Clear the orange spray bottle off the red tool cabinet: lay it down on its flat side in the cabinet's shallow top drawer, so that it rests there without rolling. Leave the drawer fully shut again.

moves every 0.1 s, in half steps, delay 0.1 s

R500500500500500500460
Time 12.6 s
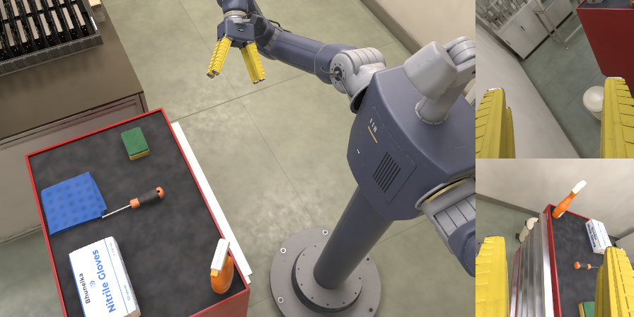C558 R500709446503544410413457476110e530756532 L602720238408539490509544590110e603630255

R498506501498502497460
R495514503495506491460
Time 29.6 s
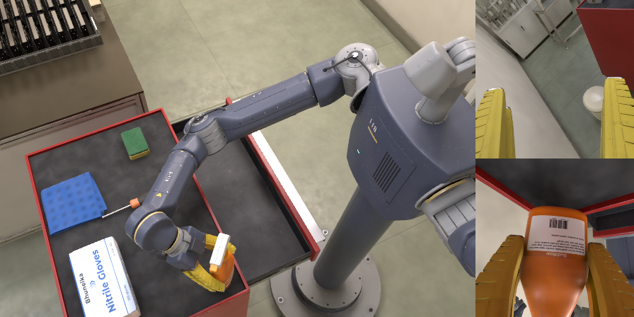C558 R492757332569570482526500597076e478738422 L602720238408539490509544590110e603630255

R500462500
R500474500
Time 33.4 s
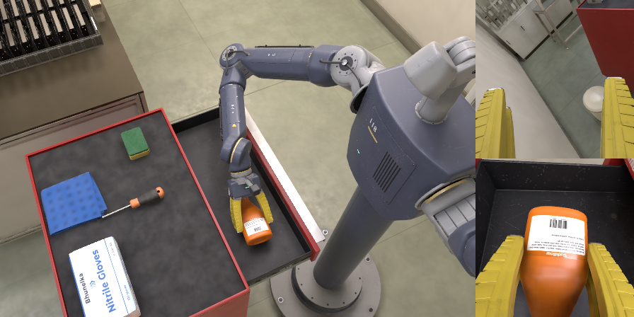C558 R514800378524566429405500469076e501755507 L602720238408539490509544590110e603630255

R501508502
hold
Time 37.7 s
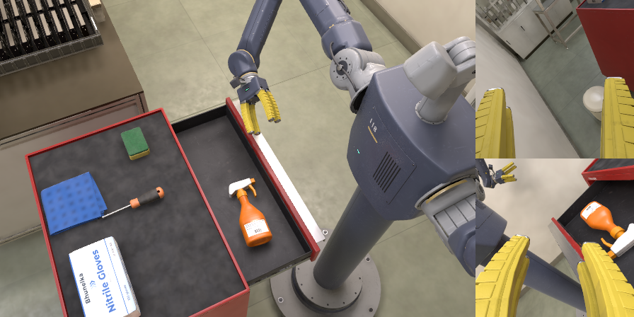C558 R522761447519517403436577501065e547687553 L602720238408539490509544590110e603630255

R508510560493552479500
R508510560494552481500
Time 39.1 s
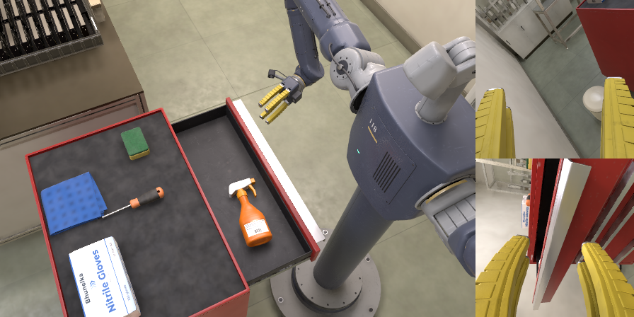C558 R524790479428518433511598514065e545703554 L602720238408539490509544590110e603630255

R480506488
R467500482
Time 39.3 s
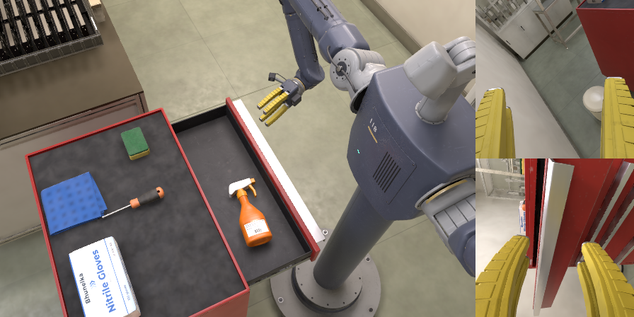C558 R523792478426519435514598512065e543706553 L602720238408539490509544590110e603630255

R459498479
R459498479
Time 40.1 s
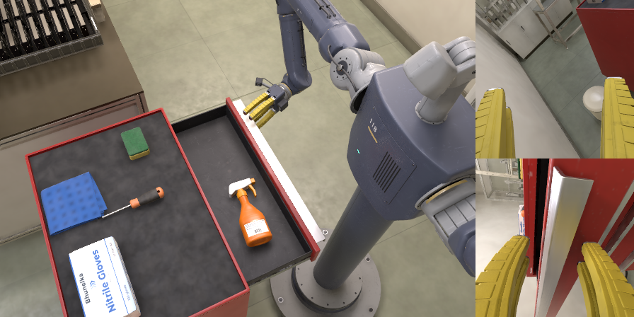C558 R511792473426519435514598512065e542706553 L602720238408539490509544590110e603630255

hold
R500500500500500500460
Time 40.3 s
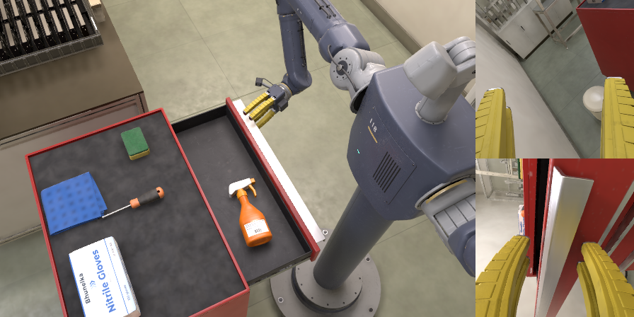C558 R511792473426519435514598512061e542706553 L602720238408539490509544590110e603630255

R500500500500500500460
R500500500500500500464
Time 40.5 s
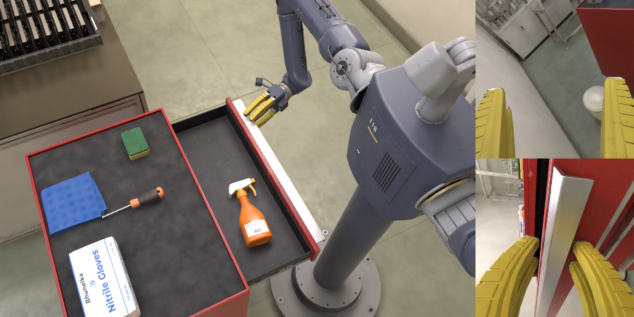C558 R511792473426519435514598512036e542706553 L602720238408539490509544590110e603630255

hold
hold
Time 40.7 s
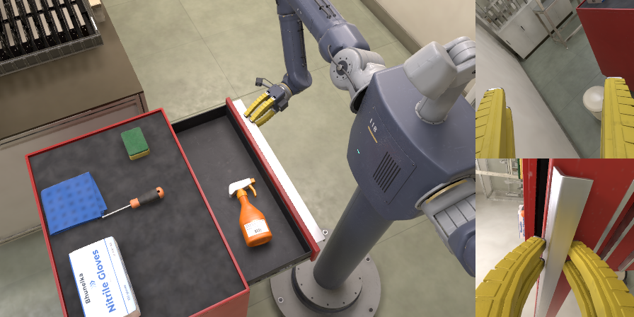C558 R512792473426519435514598512023e542706553 L602720238408539490509544590110e603630255

hold
hold
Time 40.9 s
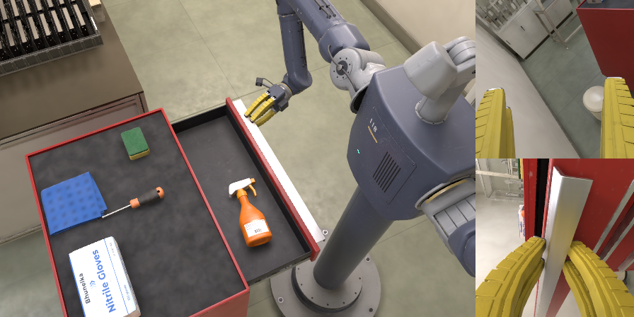C558 R512792473426519435514598512022e542706553 L602720238408539490509544590110e603630255

R488498495
R475498489
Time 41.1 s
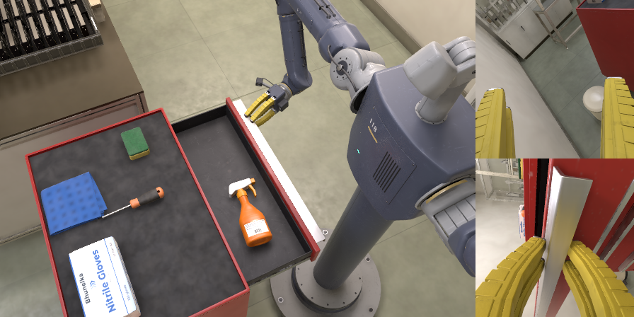C558 R512792473426518435514598512022e542707553 L602720238408539490509544590110e603630255

R455498477
R440498470
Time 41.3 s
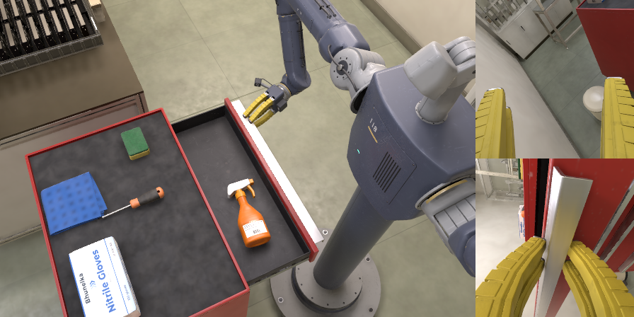C558 R510792472426518435514598512022e542707553 L602720238408539490509544590110e603630255

R424500462
R415500458
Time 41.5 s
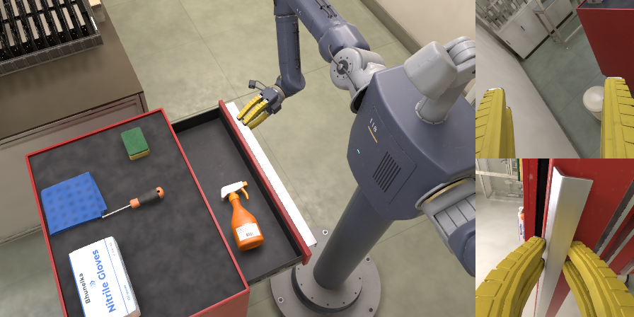C558 R503792469426519435514598512022e541708552 L602720238408539490509544590110e603630255

R409498457
R409498457
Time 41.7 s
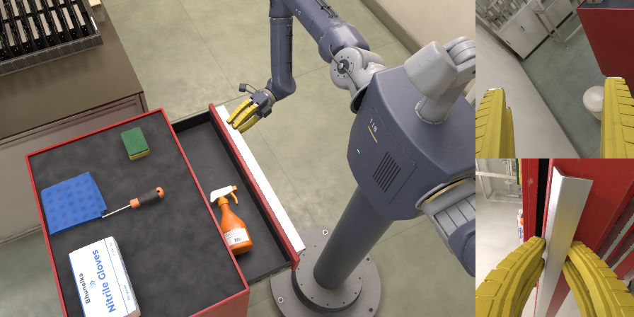C558 R492792464426519435514598512022e538711551 L602720238408539490509544590110e603630255

R409498457
R411498456
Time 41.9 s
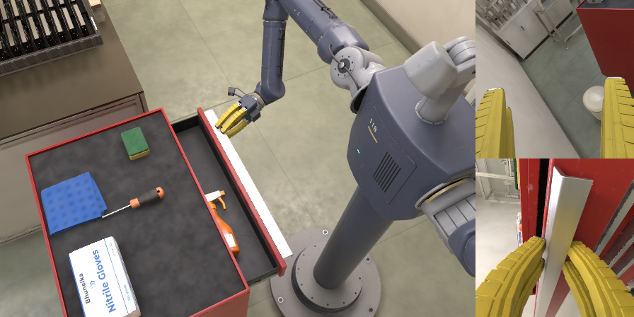C558 R484792460426519435514598512022e536712550 L602720238408539490509544590110e603630255

R415498458
R421498461
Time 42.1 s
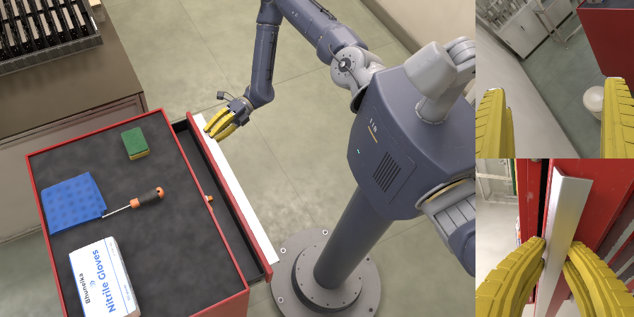C558 R475792456426519435514598512022e533715548 L602720238408539490509544590110e603630255

R433498466
R445498471
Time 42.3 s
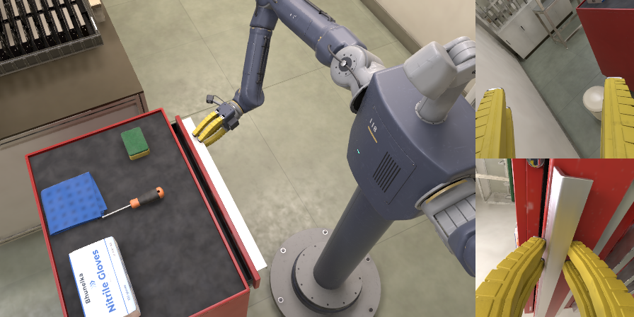C558 R464792451426519435514598512022e528720545 L602720238408539490509544590110e603630255

R461498478
R474498487
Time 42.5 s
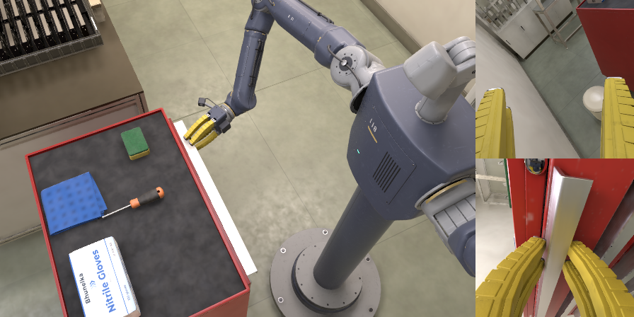C558 R460792448426518435514598512022e527721544 L602720238408539490509544590110e603630255

R487498493
R484498493
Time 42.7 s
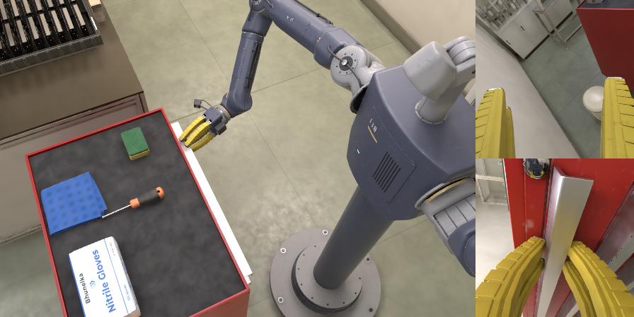C558 R457792447426519435514598513022e526722543 L602720238408539490509544590110e603630255

hold
hold
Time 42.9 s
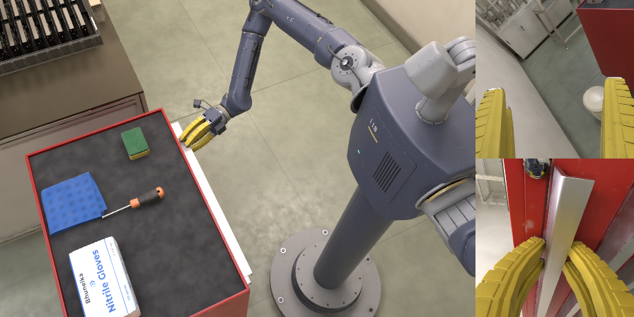C558 R457792447427519435514598513023e525722543 L602720238408539490509544590110e603630255

hold
R487498493499502498539
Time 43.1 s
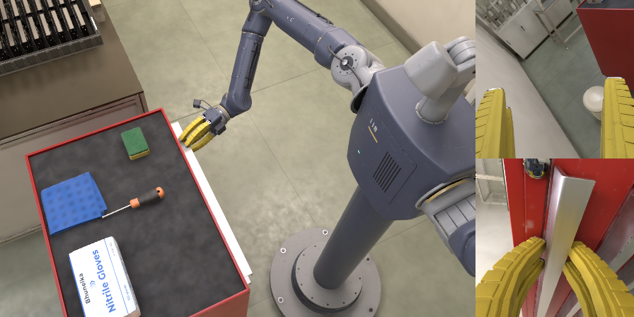C558 R457792447427519435514598513023e525722543 L603720238408539490509544590110e603630255

hold
hold
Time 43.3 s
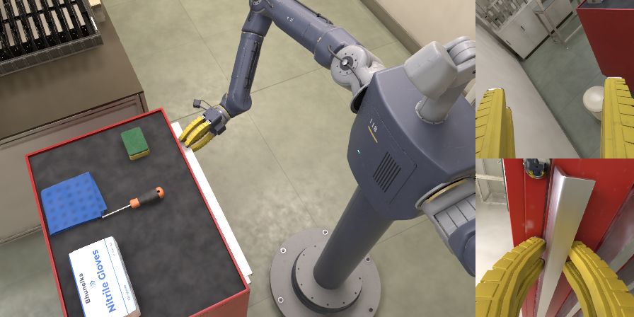C558 R457792447427519435514598513023e525722543 L603720238408539490509544590110e603630255

hold
hold
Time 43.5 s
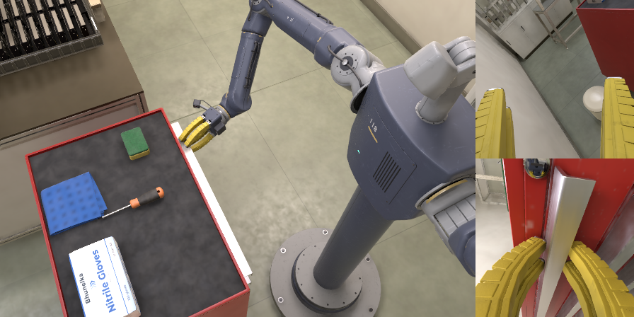C558 R456792447426519435514598513031e525722543 L603720238408539490509544590110e603630255

hold
hold
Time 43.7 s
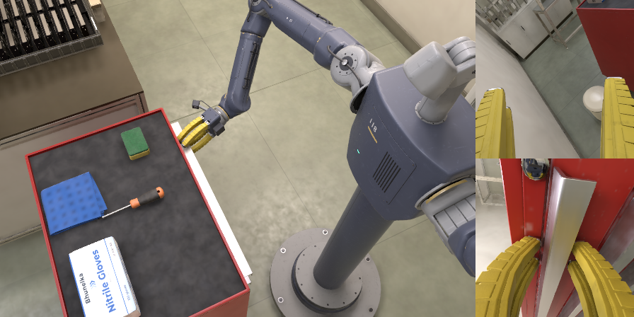C558 R456793447426519435515598512045e525722543 L603720238408539490509544590110e603630255

hold
hold
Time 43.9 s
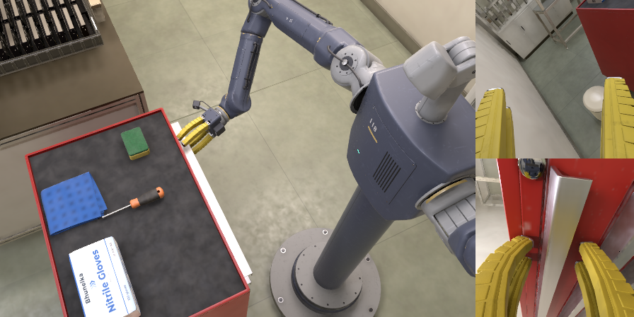C558 R456793447426519435515598512059e525722543 L603720238408539490509544590110e603630255

R501494502
R510494506
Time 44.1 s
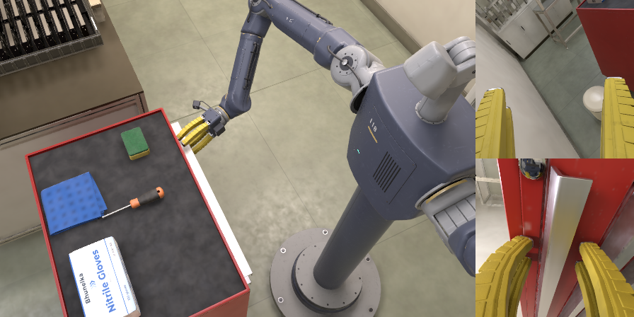C558 R456793447426519435515598512060e525722543 L603720238408539490509544590110e603630255

R527498512
R547502522
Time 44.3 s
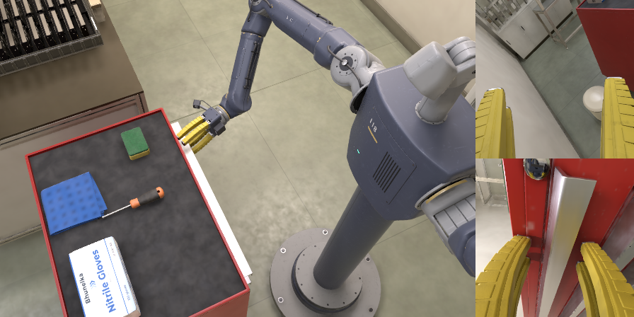C558 R457792447426519435514598512063e525722543 L603720238408539490509544590110e603630255

R561500532
R571500536500500500540 L500500500
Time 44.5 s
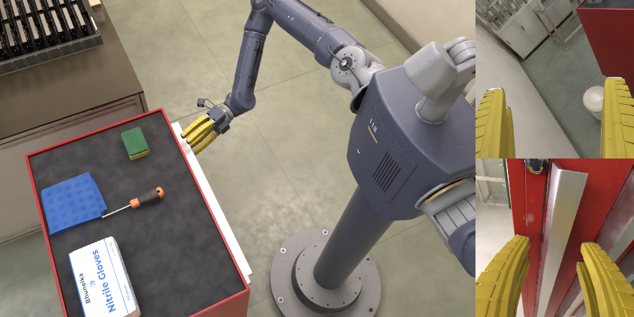C558 R462792449426519435515598512063e528720545 L602720238408539490509544590110e603630255

R570500534500498500540
R561502528500498500540
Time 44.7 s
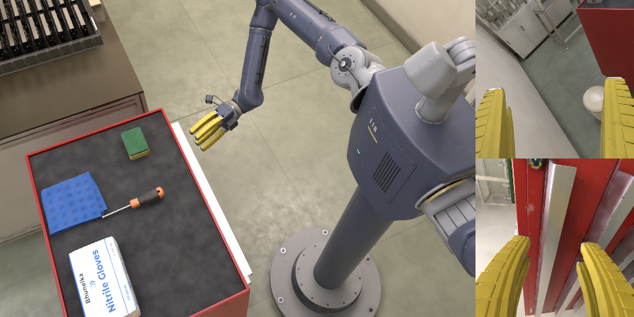C558 R471792454426519436515598512063e533716548 L602720238408539490509544590110e603630255

R544502521498500501540
R530500513498500501537
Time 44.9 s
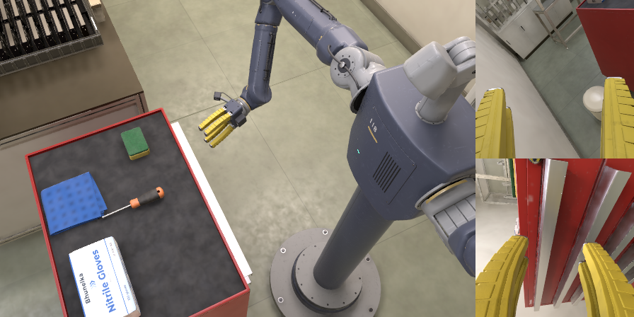C558 R476792456426520435515598513073e534715549 L602720238408539490509544590110e603630255

R515500506
hold
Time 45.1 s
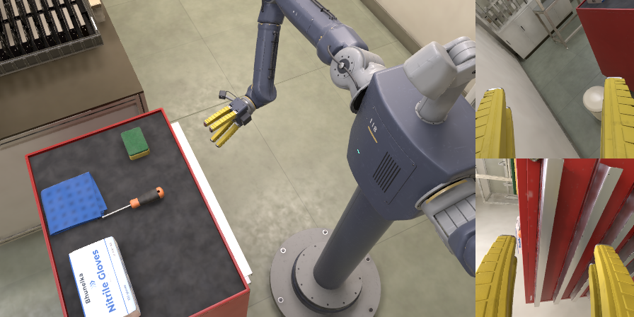C558 R479792458426519435515598512099e535714549 L602720238408539490509544590110e603630255

hold
hold
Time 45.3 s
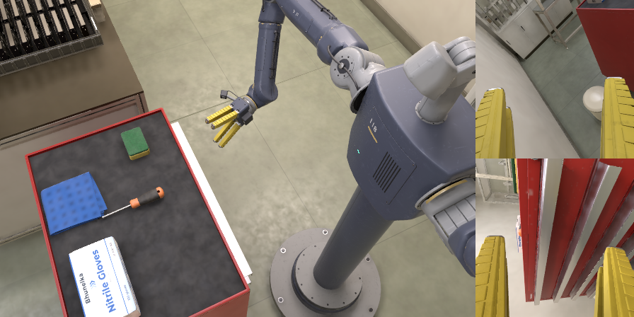C558 R480792458426519435514598512110e535714549 L602720238408539490509544590110e603630255

hold
hold
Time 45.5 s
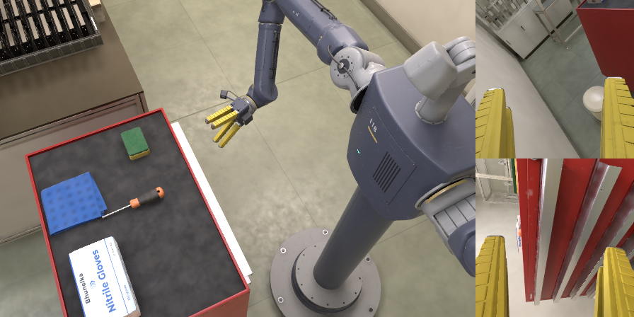C558 R480792458426519435514598512110e535714549 L602720238408539490509544590110e603630255

hold
hold
